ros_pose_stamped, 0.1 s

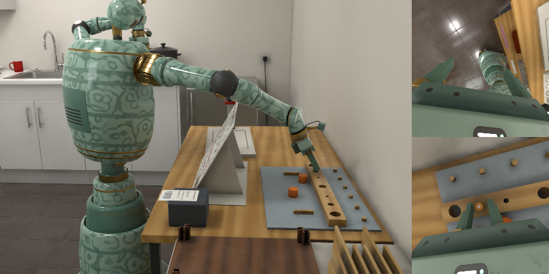R 399 -735 56, 29 -36 -89, -76 -64 1, 31. L 394 295 369, 0 0 -100, 0 -100 0, 110. Base. Camera -924 -1493 609, 68 68 -28, 70 -71 -2
right_pose: {position: {x: 0.3993, y: -0.7354, z: 0.0558}, orientation: {x: 0.881, y: -0.409, z: 0.215, w: 0.103}}
right_gripper: {position: 0.0314}
left_pose: {position: {x: 0.3940, y: 0.2950, z: 0.3689}, orientation: {x: 1.000, y: 0.000, z: 0.000, w: 0.002}}
left_gripper: {position: 0.1100}
base: {forward: 0.0000, left: 0.0000, turn_left: 0.000}

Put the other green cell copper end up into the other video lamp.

right_pose: {position: {x: 0.3989, y: -0.7348, z: 0.0553}, orientation: {x: 0.881, y: -0.409, z: 0.215, w: 0.103}}
right_gripper: {position: 0.0004}
left_pose: {position: {x: 0.3940, y: 0.2950, z: 0.3688}, orientation: {x: 1.000, y: 0.000, z: 0.000, w: 0.002}}
